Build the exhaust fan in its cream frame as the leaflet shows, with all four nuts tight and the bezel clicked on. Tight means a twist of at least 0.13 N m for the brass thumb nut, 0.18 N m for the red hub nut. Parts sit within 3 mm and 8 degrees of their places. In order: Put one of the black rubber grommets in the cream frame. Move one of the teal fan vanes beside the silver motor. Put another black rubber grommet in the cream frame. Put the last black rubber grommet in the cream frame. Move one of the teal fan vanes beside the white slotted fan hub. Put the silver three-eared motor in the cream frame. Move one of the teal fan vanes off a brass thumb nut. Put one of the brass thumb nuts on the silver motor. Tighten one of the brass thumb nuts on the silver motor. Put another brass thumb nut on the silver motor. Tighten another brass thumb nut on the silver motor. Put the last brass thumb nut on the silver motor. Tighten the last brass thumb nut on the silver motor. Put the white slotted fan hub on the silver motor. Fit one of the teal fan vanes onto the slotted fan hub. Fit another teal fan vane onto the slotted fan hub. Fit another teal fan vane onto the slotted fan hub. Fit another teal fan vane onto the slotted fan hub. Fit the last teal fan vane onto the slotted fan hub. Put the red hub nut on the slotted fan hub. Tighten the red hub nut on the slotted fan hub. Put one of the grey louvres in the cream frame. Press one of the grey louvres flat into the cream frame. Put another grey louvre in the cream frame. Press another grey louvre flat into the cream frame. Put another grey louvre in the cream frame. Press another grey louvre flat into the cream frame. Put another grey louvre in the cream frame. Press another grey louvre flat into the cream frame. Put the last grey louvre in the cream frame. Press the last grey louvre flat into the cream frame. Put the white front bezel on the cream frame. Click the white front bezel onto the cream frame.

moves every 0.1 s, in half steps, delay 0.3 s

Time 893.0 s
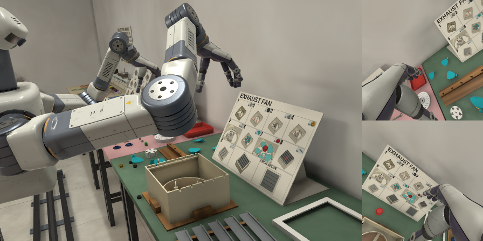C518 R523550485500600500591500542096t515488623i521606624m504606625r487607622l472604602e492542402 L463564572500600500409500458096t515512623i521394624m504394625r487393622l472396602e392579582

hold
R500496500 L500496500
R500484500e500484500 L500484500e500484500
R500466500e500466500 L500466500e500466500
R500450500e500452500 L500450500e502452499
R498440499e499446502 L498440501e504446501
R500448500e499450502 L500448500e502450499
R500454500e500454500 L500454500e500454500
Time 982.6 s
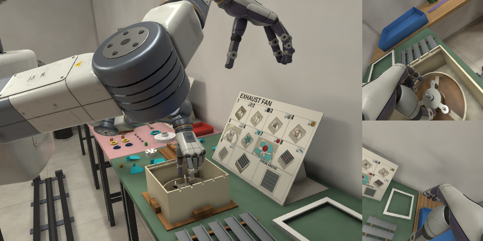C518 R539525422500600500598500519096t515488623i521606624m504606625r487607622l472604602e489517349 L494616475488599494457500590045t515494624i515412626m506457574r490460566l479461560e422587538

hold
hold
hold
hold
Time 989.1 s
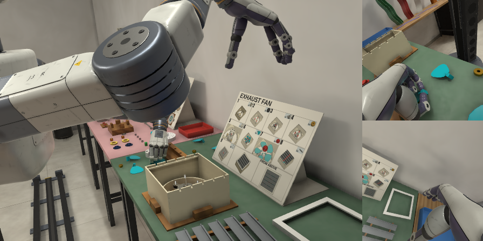C518 R539525422500600500598500519096t515488623i521606624m504606625r487607622l472604602e489517348 L458637547478596485493514599000t518465606i519445608m506457572r490460564l479461558e397575555

Lm500500497r500500497l500500498
hold
L500498500m500500497r500499497l500500498
L500492500
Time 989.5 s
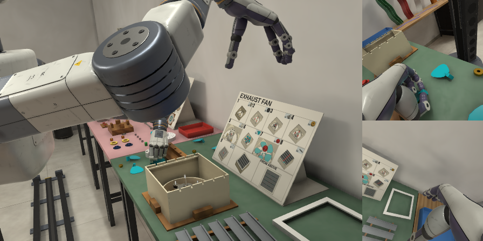C518 R539525422500600500598500519096t515488623i521606624m504606625r487607622l472604602e489517348 L458637547478596485493514599000t518465606i519446608m506457569r490460561l479461555e397575555

L499482498498502501500m500500497l500499498
L503474487496502499500m500499498r499499498
L508470469491504498500
L518478442487506497500
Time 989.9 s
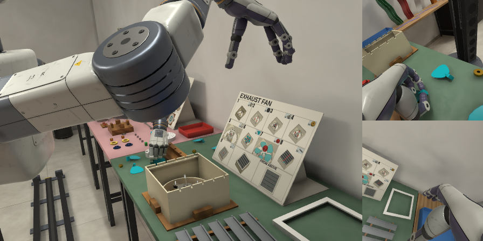C518 R539525422500600500598500519096t515488623i521606624m504606625r487607622l472604602e489517348 L458636547478596485493514599000t517465606i519446608m507457565r491459558l479461553e397575555

L525492419481508497500m500499499r500498499l500499499
L529500406479510497500
L526506409479508499500e527532476
L519512431483506498500
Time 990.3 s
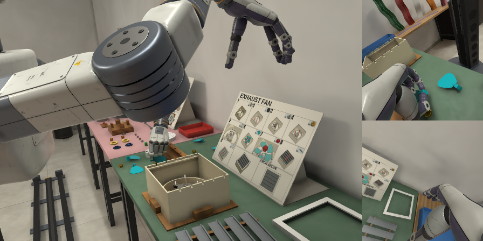C518 R539525422500600500598500519096t515488623i521606624m504606625r487607622l472604602e489517349 L460631539478596480496520598000t517465606i519446608m506456564r490458557l478459552e397575555

L510520460489504499500
L506516482
hold
hold
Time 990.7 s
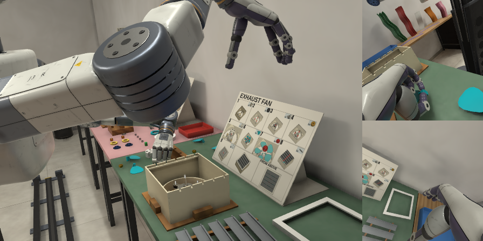C518 R539525421500600500598500519096t515488623i521606624m504606625r487607622l472604602e489517349 L465633523478593469502532595000t517465606i519446608m506455563r490457556l478459551e401581550

hold
L499504502496496501500
L499510502495494503500
L501514502493492504500
L500514500493492504500
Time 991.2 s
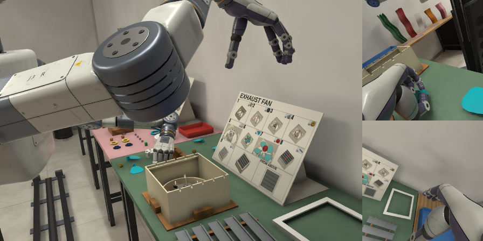C518 R539525422500600500598500519096t515488623i521606624m504606625r487607622l472604602e489517349 L465634522478592468502533594000t517465606i519446608m506455563r490457556l478459551e402583549

L500512500493492504500
L500512500495494505500
L500508500497496503500
hold
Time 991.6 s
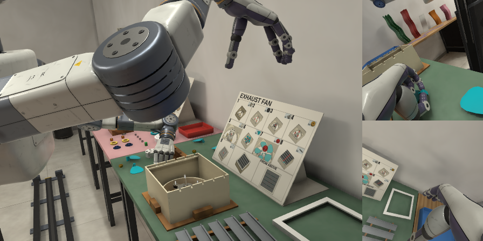C518 R539525422500600500598500519096t515488623i521606624m504606625r487607622l472604602e489517349 L465636522478590463497537593000t517465606i519446608m506455563r490457556l478459551e402584548

hold
hold
Lt501498499i500502499
Lt500499500i500501500
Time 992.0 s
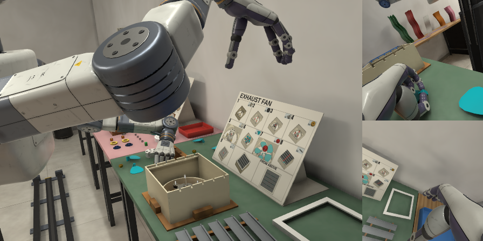C518 R539525422500600500598500519096t515488623i521606624m504606625r487607622l472604602e489517349 L465638522477589460493540592000t517465606i519446608m506455563r490457556l478459551e403585547

Lt500502500i500498500
Lt500505500i500496499
Lt499510500i499488499m500501503r500501502l500501501
Lm500501507r500503503l501503503
